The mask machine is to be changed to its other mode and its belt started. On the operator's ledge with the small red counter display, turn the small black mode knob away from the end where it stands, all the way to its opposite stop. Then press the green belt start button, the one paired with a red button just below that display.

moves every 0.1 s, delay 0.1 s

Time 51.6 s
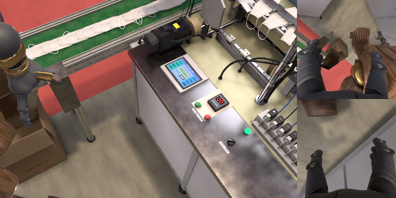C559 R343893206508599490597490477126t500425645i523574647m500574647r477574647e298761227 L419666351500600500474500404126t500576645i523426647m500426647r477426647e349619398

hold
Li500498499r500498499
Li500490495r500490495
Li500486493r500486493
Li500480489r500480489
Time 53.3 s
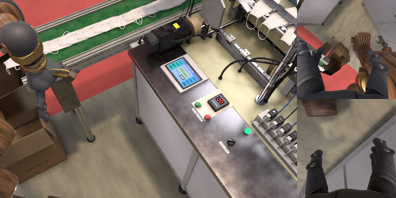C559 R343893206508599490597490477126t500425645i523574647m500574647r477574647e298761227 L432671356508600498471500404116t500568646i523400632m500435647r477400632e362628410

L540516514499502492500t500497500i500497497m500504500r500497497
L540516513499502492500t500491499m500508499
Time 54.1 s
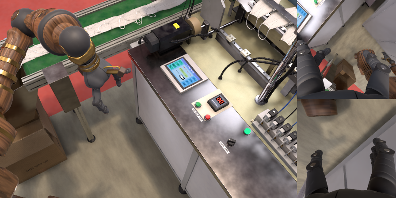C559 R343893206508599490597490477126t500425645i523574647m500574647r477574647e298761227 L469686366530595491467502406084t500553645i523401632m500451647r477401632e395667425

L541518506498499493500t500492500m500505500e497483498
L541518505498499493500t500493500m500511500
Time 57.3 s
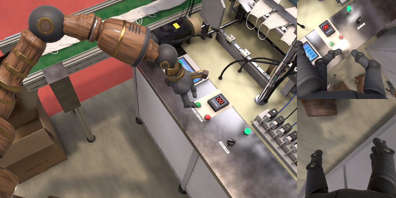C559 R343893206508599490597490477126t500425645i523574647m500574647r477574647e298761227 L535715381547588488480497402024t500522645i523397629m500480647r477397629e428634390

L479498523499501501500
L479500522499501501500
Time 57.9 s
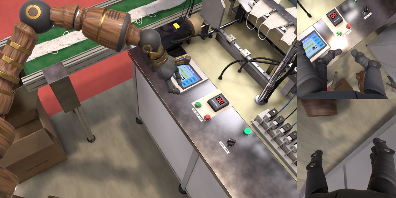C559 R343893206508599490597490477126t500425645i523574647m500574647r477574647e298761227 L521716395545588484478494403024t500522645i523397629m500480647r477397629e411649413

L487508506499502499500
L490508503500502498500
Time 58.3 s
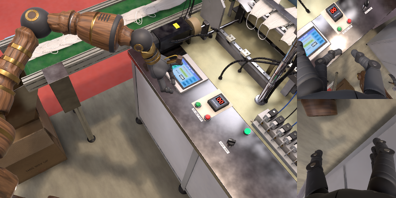C559 R343893206508599490597490477126t500425645i523574647m500574647r477574647e298761227 L516719397547586482474494404024t500522645i523397629m500480647r477397629e404664421

L498506493500502497500
L500504492500502496500
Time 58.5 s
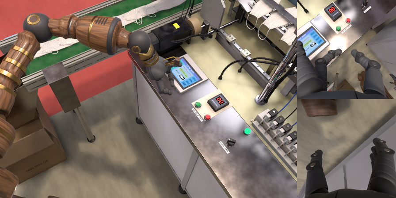C559 R343893206508599490597490477126t500425645i523574647m500574647r477574647e298761227 L516720396548585481473494404024t500522645i523397629m500480647r477397629e404668422

L502502490500502496500e501536501
L504501488500502496500e503527499
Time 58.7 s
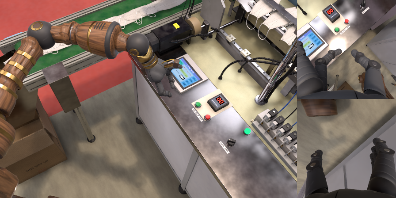C559 R343893206508599490597490477126t500425645i523574647m500574647r477574647e298761227 L516721394551584480471495404024t500522645i523397629m500480647r477397629e403678424

L505499487501501496500e503528499
L506497487501501496500e506529497
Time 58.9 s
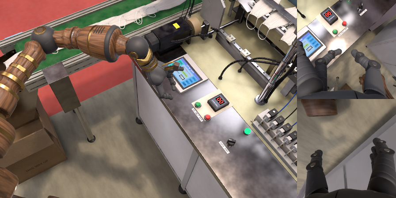C559 R343893206508599490597490477126t500425645i523574647m500574647r477574647e298761227 L517721391553582480470496405024t500522645i523397629m500480647r477397629e404684423

L506497488500501496500e507526495
L506496488500500496500
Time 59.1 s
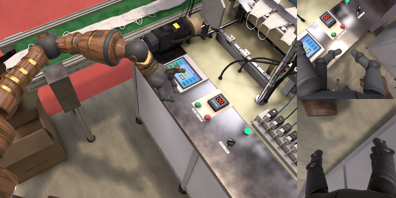C559 R343893206508599490597490477126t500425645i523574647m500574647r477574647e298761227 L519720388556580480469498405024t500522645i523397629m500480647r477397629e406693422

L505495489500500496500
L505494490500500497500
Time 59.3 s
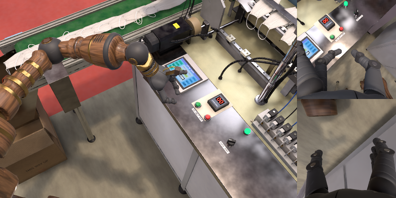C559 R343893206508599490597490477126t500425645i523574647m500574647r477574647e298761227 L520720386558579480469498405024t500522645i523397629m500480647r477397629e407696421

L504496492500500497500
L504497494
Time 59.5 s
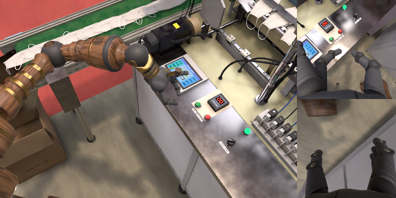C559 R343893206508599490597490477126t500425645i523574647m500574647r477574647e298761227 L521719383559578480469499405024t500522645i523397629m500480647r477397629e408699420

L502497496500500499500
L501498497500500499500
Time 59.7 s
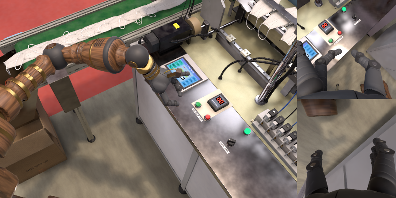C559 R343893206508599490597490477126t500425645i523574647m500574647r477574647e298761227 L522718383560577480469499405024t500522645i523397629m500480647r477397629e409701419

hold
hold
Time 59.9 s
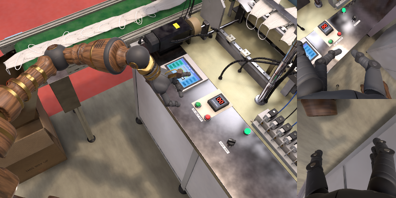C559 R343893206508599490597490477126t500425645i523574647m500574647r477574647e298761227 L523718382561577480469500405024t500522645i523397629m500480647r477397629e410702418

R499499500
R500500500
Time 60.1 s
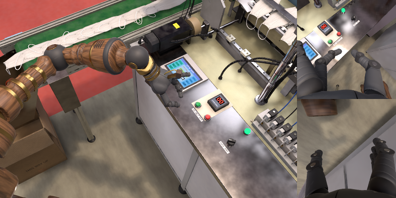C559 R343893206508599490597490477126t500425645i523574647m500574647r477574647e298761227 L522718382561577480469500405024t500522645i523397629m500480647r477397629e409701419

R502500500 L502501500
L508502496
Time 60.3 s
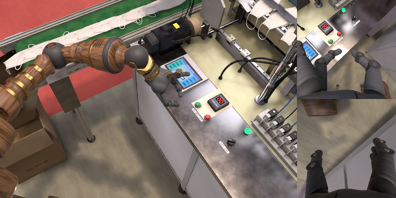C559 R343893206508599490597490477126t500425645i523574647m500574647r477574647e298761227 L522718382561577480469500405024t500522645i523397629m500480647r477397629e409700419

L514503492
L521504487501500501500
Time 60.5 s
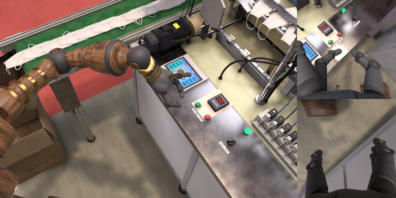C559 R343893206508599490597490477126t500425645i523574647m500574647r477574647e298761227 L524718381561577480469500405024t500522645i523397629m500480647r477397629e412705417

L528506482
L534508478501500501500
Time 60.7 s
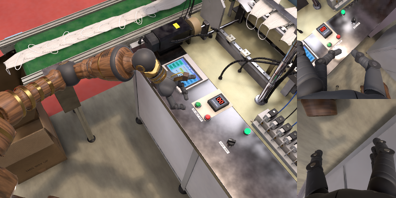C559 R343893207508599490597490477126t500425645i523574647m500574647r477574647e298761227 L529719378560577480469500405024t500522645i523397629m500480647r477397629e419715409

L538509476501500502500
L541511475501499502500
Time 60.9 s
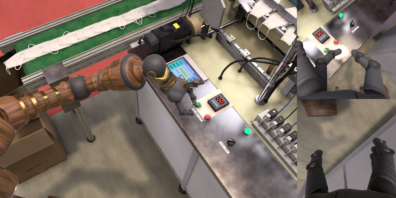C559 R343893206508599490597490477126t500425645i523574647m500574647r477574647e298761227 L537721373559578480469500405024t500522645i523397629m500480647r477397629e429722397

L542513475501499502500
L541515477502499502500
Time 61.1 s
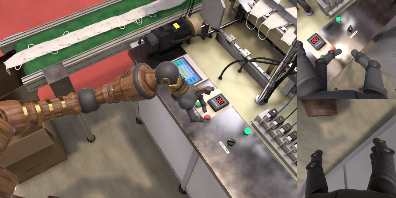C559 R343893206508599490597490477126t500425645i523574647m500574647r477574647e298761227 L549725366557580480469499405024t500522645i523397629m500480647r477397629e442723378

L541517479502499502500
L538519482502500502500
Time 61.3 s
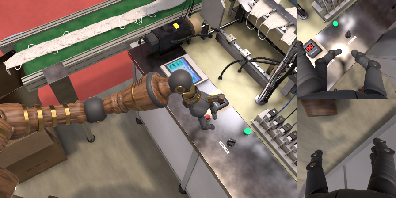C559 R343893206508599490597490477126t500425645i523574647m500574647r477574647e298761227 L556728362556581481469499405024t500522645i523397629m500480647r477397629e446722373

L534521485502500502500
L528521489501499502500
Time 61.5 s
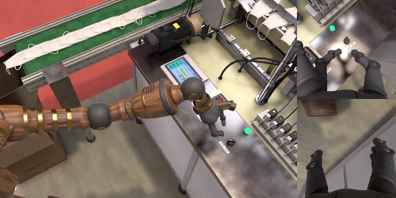C559 R343893206508599490597490477126t500425645i523574647m500574647r477574647e298761227 L564732358554582482468500405024t500522645i523397629m500480647r477397629e452717364

L520517493501499502500
L512511497
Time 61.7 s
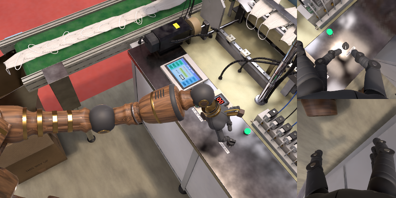C559 R343893206508599490597490477126t500425645i523574647m500574647r477574647e298761227 L569737355552584482468499405024t500522645i523397629m500480647r477397629e456711358

L505505500
L501502501
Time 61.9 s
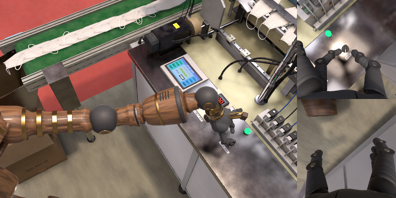C559 R343893206508599490597490477126t500425645i523574647m500574647r477574647e298761227 L571739354551584483468500405024t500522645i523397629m500480647r477397629e458706355

hold
hold
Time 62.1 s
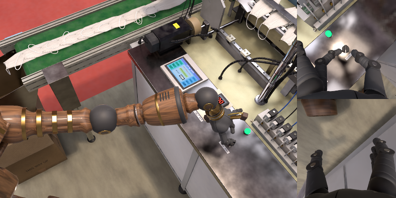C559 R343893206508599490597490477126t500425645i523574647m500574647r477574647e298761227 L572739355552584483469500405024t500522645i523397629m500480647r477397629e458706355

hold
hold
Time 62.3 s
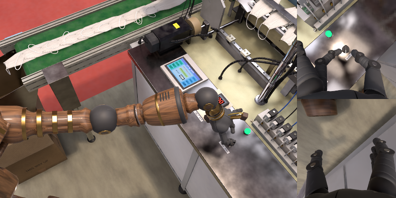C559 R343893206508599490597490477126t500425645i523574647m500574647r477574647e298761227 L572739355552584483469500405024t500522645i523397629m500480647r477397629e458706355

L499499501
hold
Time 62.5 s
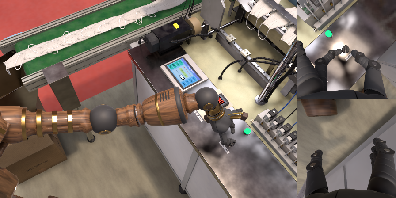C559 R343893206508599490597490477126t500425645i523574647m500574647r477574647e298761227 L572739355552584483469500405024t500522645i523397629m500480647r477397629e458707355

hold
L499503501
